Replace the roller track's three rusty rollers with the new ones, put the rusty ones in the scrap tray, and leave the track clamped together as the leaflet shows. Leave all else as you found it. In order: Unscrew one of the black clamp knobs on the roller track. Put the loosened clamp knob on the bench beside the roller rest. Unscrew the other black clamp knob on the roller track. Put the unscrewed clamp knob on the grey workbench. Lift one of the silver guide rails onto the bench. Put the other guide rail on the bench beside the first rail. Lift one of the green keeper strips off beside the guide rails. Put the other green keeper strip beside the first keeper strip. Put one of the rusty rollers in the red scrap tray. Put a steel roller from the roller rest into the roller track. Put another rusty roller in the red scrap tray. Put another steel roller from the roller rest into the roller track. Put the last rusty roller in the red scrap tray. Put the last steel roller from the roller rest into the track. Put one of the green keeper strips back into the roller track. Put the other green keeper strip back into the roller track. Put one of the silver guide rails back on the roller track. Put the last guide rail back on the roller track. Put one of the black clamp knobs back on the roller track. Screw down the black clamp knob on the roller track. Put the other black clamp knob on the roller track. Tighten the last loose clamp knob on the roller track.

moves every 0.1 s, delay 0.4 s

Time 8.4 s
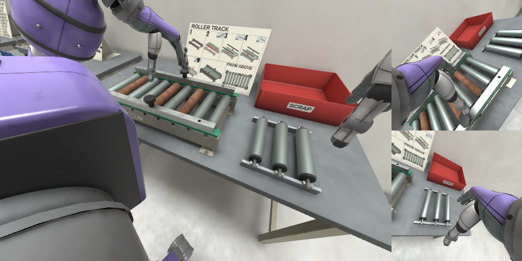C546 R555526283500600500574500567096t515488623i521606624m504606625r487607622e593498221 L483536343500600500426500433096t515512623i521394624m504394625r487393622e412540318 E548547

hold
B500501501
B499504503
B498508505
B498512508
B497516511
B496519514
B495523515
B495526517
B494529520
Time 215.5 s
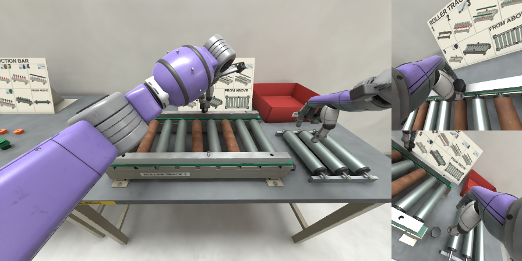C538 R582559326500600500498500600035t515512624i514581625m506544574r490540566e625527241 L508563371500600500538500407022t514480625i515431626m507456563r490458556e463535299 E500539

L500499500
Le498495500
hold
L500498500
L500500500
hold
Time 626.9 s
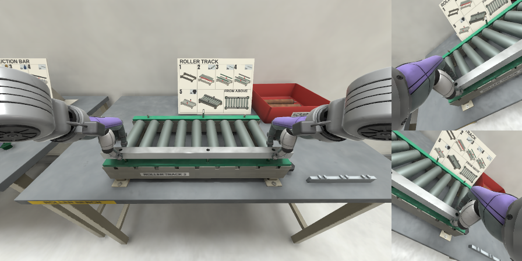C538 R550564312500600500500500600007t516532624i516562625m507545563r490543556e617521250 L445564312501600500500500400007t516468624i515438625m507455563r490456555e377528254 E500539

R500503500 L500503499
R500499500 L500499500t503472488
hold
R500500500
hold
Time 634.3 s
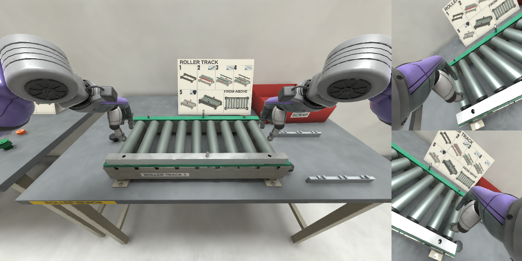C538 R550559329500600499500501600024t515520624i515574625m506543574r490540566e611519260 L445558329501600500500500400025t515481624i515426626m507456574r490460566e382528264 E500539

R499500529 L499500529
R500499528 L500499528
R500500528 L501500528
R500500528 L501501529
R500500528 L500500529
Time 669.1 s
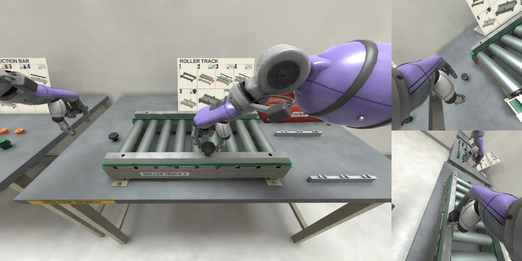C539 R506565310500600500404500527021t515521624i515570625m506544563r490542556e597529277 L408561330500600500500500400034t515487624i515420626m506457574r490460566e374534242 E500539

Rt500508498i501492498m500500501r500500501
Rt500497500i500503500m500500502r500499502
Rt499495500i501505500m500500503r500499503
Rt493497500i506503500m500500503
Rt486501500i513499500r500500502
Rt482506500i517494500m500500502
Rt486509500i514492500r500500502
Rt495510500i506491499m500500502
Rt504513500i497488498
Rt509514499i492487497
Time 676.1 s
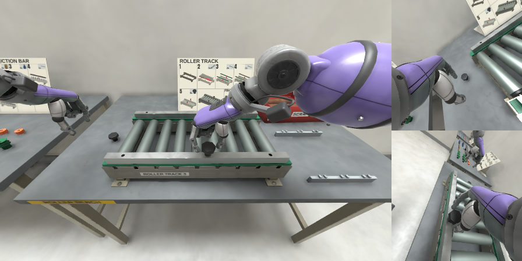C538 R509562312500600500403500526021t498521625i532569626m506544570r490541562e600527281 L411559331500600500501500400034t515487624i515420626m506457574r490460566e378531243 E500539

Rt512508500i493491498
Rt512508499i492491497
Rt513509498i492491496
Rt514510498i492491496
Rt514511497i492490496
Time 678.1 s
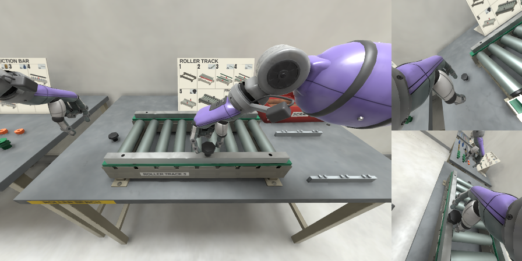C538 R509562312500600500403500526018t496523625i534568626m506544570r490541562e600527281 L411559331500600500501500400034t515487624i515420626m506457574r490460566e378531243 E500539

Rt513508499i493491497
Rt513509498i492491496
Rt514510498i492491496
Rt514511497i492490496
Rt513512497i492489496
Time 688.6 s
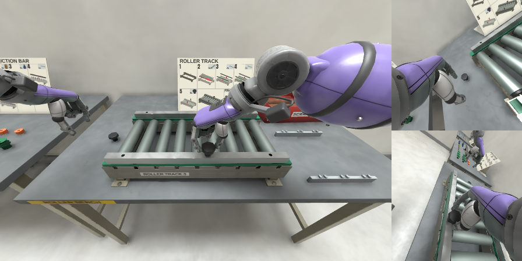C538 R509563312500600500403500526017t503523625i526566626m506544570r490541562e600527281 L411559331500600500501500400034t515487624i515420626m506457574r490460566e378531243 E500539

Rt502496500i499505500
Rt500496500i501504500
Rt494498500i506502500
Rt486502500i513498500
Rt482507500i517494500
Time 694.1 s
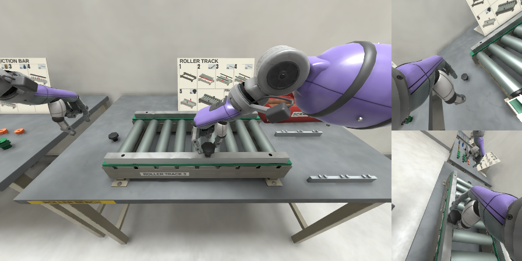C538 R509563312500600500403500526011t499528624i531563625m506544570r490541562e600527281 L411559331500600500501500400034t515487624i515420626m506457574r490460566e378531243 E500539

Rt512512497i493489496
Rt510513497
Rt504498500i497501500
Rt502495500i499504500
Ri500505500
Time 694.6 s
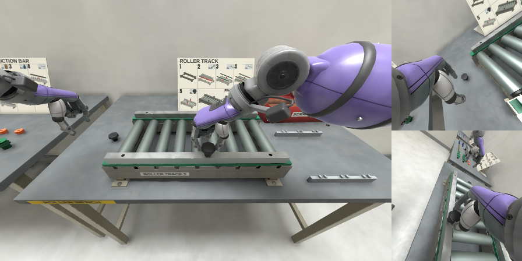C538 R509563312500600500403500526019t508523625i521568626m506544570r490541562e600527281 L411559331500600500501500400034t515487624i515420626m506457574r490460566e378531243 E500539

Rt495497500i505503500
Rt487501500i512499500
Rt482505500i517494500
Rt484508500i515492500
Rt493509500i507491500
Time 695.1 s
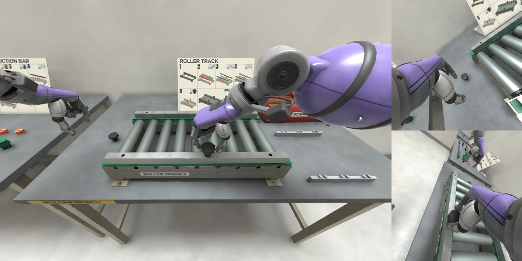C538 R509563312500600500403500526025t515519625i515573625m506544570r490541562e600527281 L411559331500600500501500400034t515487624i515420626m506457574r490460566e378531243 E500539

Rt503512500i498489499
Rt509514499i493487497
Rt511510500i493490497
Rt511509499
Rt511508499i493491497
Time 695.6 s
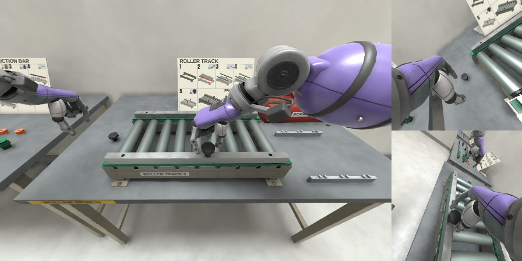C538 R509563312500600500403500526017t495524625i534566625m506544570r490541562e600527281 L411559331500600500501500400034t515487624i515420626m506457574r490460566e378531243 E500539

Rt513508499i493491497
R500500500t513509498i491491496
Rt514510498i491491496
Rt514511497i492490496
Rt513513497i493489497
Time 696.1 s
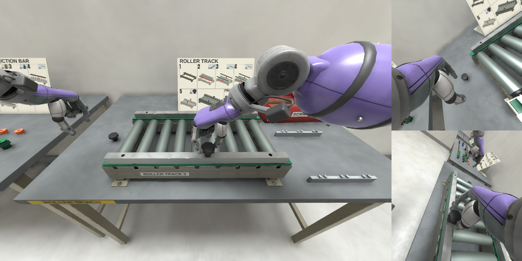C538 R509563312500600500403500526013t499526624i531564625m506544570r490541562e600527281 L411559331500600500501500400034t515487624i515420626m506457574r490460566e378531243 E500539

Rt511514497i495488497
Rt505500500i496501500
Rt502498500i498503500
Rt501496500i499505500
Rt498497500i502503500
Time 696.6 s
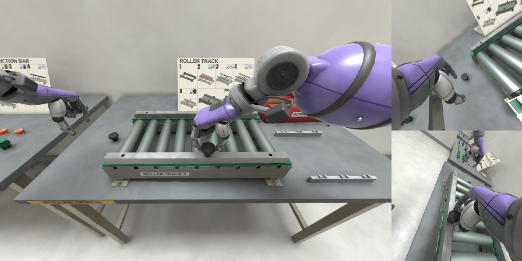C538 R509563312500600500403500526021t510521625i519569625m506544570r490541562e600527281 L411559331500600500501500400034t515487624i515420626m506457574r490460566e378531243 E500539

Rt491499500i509500500
Rt484504500i515496500
Rt483508500i517493500
Rt489509500i511492500
Rt499511500i502490499
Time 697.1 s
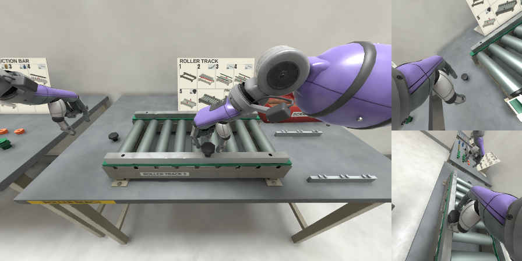C538 R509563312500600500403500526027t515518625i515574625m506544570r490541562e600527281 L411559331500600500501500400034t515487624i515420626m506457574r490460566e378531243 E500539

Rt507514499i494487497
Rt510514499i492487497
Rt511509499i494490497
Rt512508499i494491497
Rt512508499i493491497
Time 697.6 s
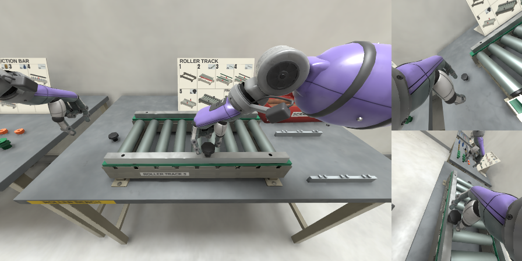C538 R509563312500600500403500526014t496526625i534565626m506544570r490541562e600527281 L411559331500600500501500400034t515487624i515420626m506457574r490460566e378531243 E500539

Rt513508499i492492497
Rt513509498i491491497
Rt514510498i491491497
Rt514512497i492490496
Rt512513497i494489497
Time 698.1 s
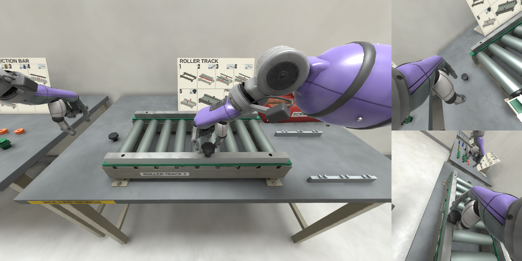C538 R509563312500600500403500526013t500526624i530564625m506544570r490541562e600527281 L411559331500600500501500400034t515487624i515420626m506457574r490460566e378531243 E500539

Rt510514497i496488497
Rt503499500i497502500
Rt502496500i499504500
Rt500496500i501504500
Rt494498500i507502500
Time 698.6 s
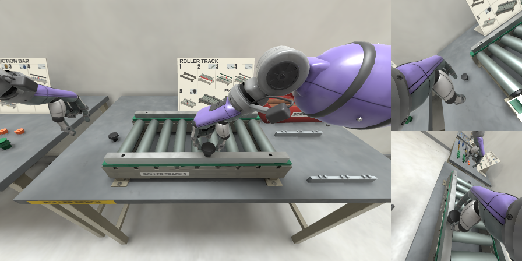C538 R509563312500600500403500526021t512521625i518569625m506544570r490541562e600527281 L411559331500600500501500400034t515487624i515420626m506457574r490460566e378531243 E500539

Rt486502500i513498500
Rt482507500i517494500
Rt486509499i513492499
Rt495510499i505491499
Rt504512499i497489498
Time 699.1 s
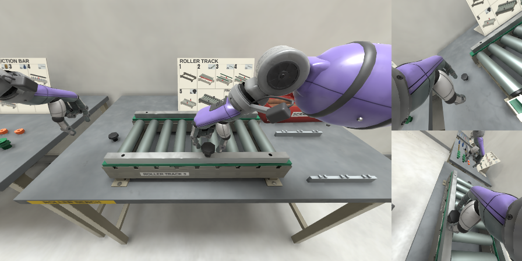C538 R509563312500600500403500526027t514517625i517574626m506544570r490541562e600527281 L411559331500600500501500400034t515487624i515420626m506457574r490460566e378531243 E500539

Rt509514499i493487497
Rt511509500i494490498
Rt511508500i494491498
Rt512508500i493491498
Rt512508499i492492497
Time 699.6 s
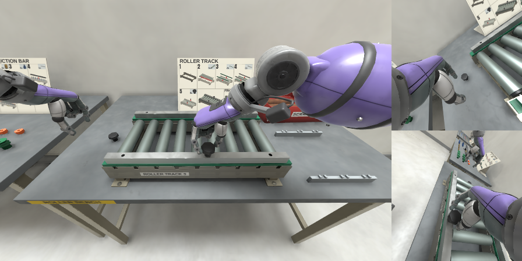C538 R509563312500600500403500526012t497527624i533563625m506544570r490541562e600527281 L411559331500600500501500400034t515487624i515420626m506457574r490460566e378531243 E500539

Rt513509498i491491496
Rt514510497i491491496
Rt514511497i492490496
Rt513512497i494489497
Ri496488497
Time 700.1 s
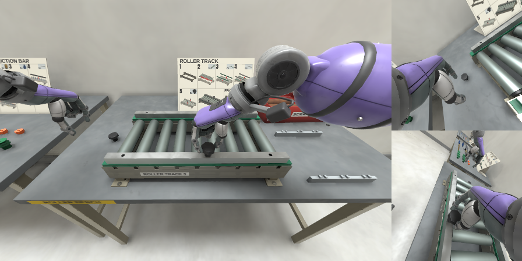C538 R509563312500600500403500526014t501525625i529565626m506544570r490541562e600527281 L411559331500600500501500400034t515487624i515420626m506457574r490460566e378531243 E500539

Rt504500500i496501500
Rt503497500i498504500
Rt501496500i499505500
Rt497497500i504503500
Rt489500500i510500500
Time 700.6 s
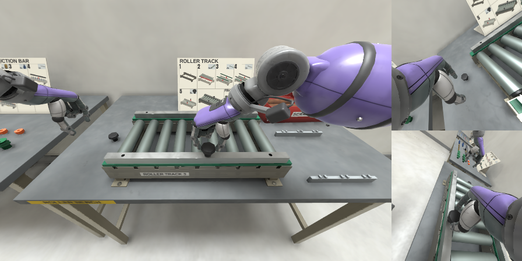C538 R509563312500600500403500526021t513521624i517569625m506544570r490541562e600527281 L411559331500600500501500400034t515487624i515420626m506457574r490460566e378531243 E500539

Rt483505500i516495500
Rt483508500i516492500
Rt491509500i509491500
Rt501512500i500489499
Rt509514499i494487497
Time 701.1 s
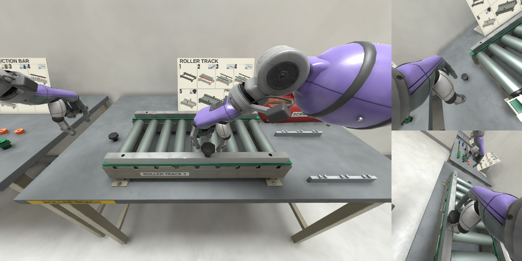C538 R509563312500600500403500526027t511517625i519574626m506544570r490541562e600527281 L411559331500600500501500400034t515487624i515420626m506457574r490460566e378531243 E500539

Rt510513499i493488497
Rt511509500i493491497
R500500500t511507500
Rt512507499i492492497
Rt513508498i492492496
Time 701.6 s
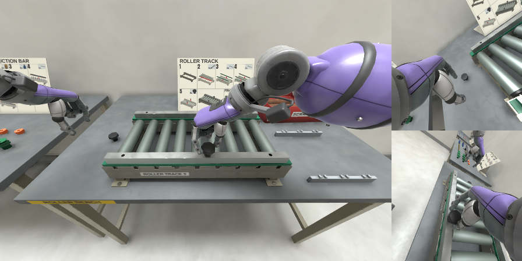C538 R509563312500600500403500526011t497528625i533563625m506544570r490541562e600527281 L411559331500600500501500400034t515487624i515420626m506457574r490460566e378531243 E500539

Rt513508498i491491497
Rt513510497i492490496
Rt513511497i493489497
Rt511512497i494488497
Rt509513497
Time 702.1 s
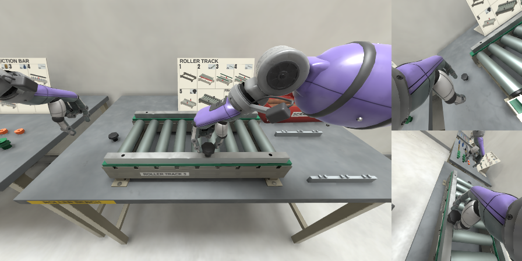C538 R509563312500600500403500526015t502526625i527566626m506544570r490541562e600527281 L411559331500600500501500400034t515487624i515420626m506457574r490460566e378531243 E500539

Rt502497500i497503500
Rt501494500i500505500
Rt498495500i502505500
Rt492498500i508502500
Rt485503500i514497500
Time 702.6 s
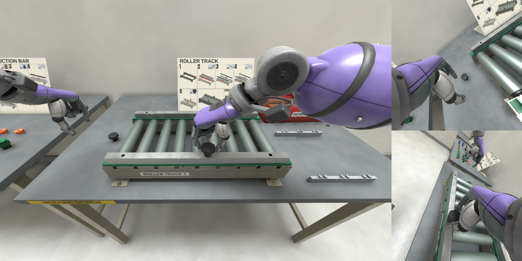C538 R509563312500600500403500526020t515522625i515569626m506544569r490541562e600527281 L411559331500600500501500400034t515487624i515420626m506457574r490460566e378531243 E500539

Rt482507500i517493500
Rt487509500i512491500
Rt497510500i504490499
Rt506513500i496488498
Rt510514499i492487497
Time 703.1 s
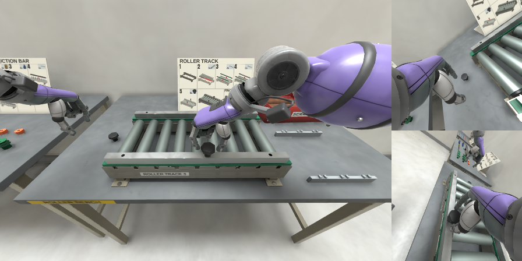C538 R509563312500600500403500526026t508518625i522573626m506544570r490541562e600527281 L411559331500600500501500400034t515487624i515420626m506457574r490460566e378531243 E500539

Rt511509499i493490497
Rt511508499i493491497
Rt512508499i493491497
R500500500t512509499i492491497
Rt513509498i492491496
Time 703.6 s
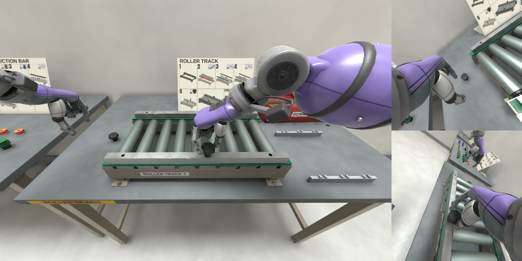C539 R506565310500600500404500527011t497528625i532563625m506544570r490541562e597530277 L408561330500600500500500400034t515487624i515420626m506457574r490460566e374534242 E500539

Rt513510497i491491496
Rt513511497i492490496
Rt512512497i494489497
Ri496488497
Rt504499500i497501500
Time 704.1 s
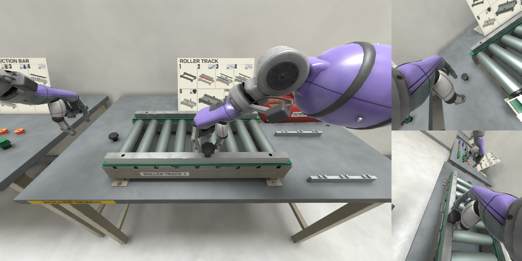C538 R509563312500600500403500526016t504524625i526566626m506544570r490541562e600527281 L411559331500600500501500400034t515487624i515420626m506457574r490460566e378531243 E500539

Rt501496500i498504500
Rt500495500i500505500
Rt495497500i505503500
Rt488501500i512499500
Rt483506500i517494500
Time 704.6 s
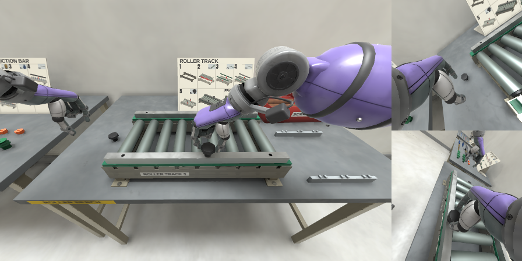C539 R506566310500600500404500527021t515521625i515570625m506544569r490541562e597530277 L408561330500600500500500400034t515487624i515420626m506457574r490460566e374534241 E500539

Rt484508500i515492500
Rt493510500i507491500
Rt502512499i498489498
Rt509514499i493487497
Rt511509500i493490497
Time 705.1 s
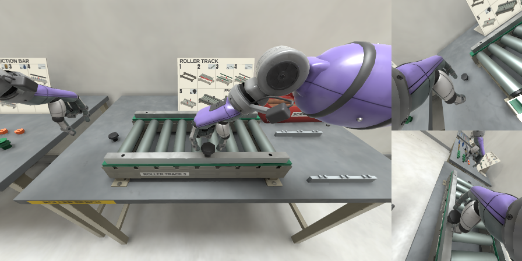C538 R509563312500600500403500526025t504519625i526572626m506544570r490541562e600527281 L411559331500600500501500400034t515487624i515420626m506457574r490460566e378531243 E500539

Rt511508500
Rt512508499i493491497
Rt512508499i492491497
Rt513509499i491492497
Rt514510498i492491497
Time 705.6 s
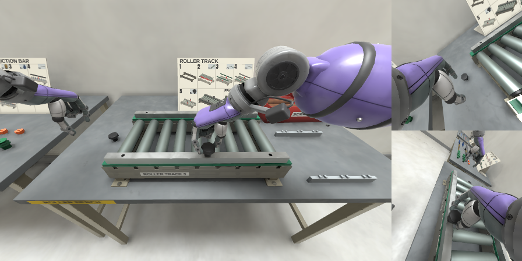C539 R506566310500600500404500527011t498528624i532563625m506544570r490541562e597530277 L408561330500600500500500400034t515487624i515420626m506457574r490460566e374534242 E500539

Rt514511497i492490496
Rt513513497i493489497
Rt511514497
Rt505500500i496501500
Rt503498500i498503500
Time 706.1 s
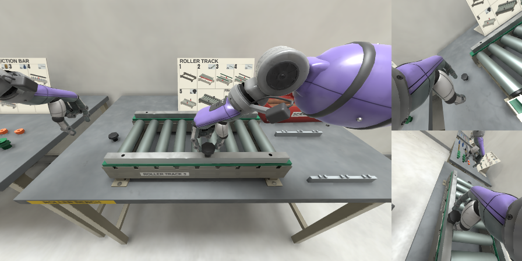C538 R509563312500600500403500526018t504523625i524567626m506544570r490541562e600527281 L411559331500600500501500400034t515487624i515420626m506457574r490460566e378531243 E500539

Rt502496499i499504499
Rt499497499i503503499
Rt491500500i509501500
Rt484504500i515496500
Rt482508500i516493500
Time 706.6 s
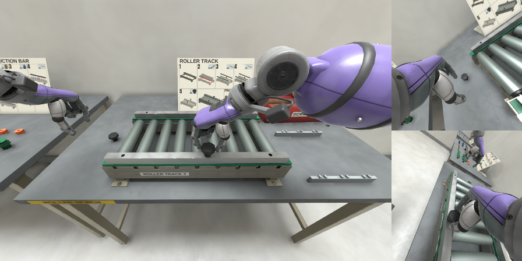C539 R506565310500600500404500527023t514520625i515571626m506544570r490541562e597530277 L408561330500600500500500400034t515487624i515420626m506457574r490460566e374534241 E500539

Rt489509500i511491500
Rt499511500i502490499
Rt507513500i494487498
Rt510513499i492487497
Rt511509500i493491498
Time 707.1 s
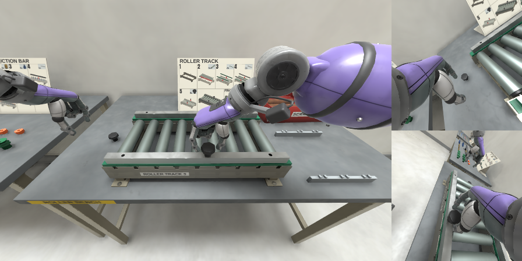C538 R509563312500600500403500526022t500520624i530570625m506544570r490541562e600527281 L411559331500600500501500400034t515487624i515420626m506457574r490460566e378531243 E500539

Rt512508499i494491497
Rt512508499i493492497
Rt513509498i493492496
Rt513509498i491491496
Rt514510498i492491497
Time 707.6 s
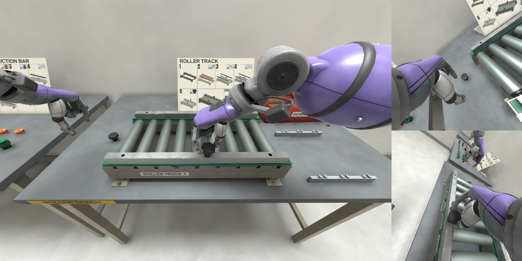C539 R506565310500600500404500527011t498528624i531563625m506544570r490541562e597530277 L408561330500600500500500400034t515487624i515420626m506457574r490460566e374534242 E500539

Rt513512497i492490497
Rt512513497i494489497
Rt510514497i496488497
Rt504499500i497502500
Rt502496500i499505500
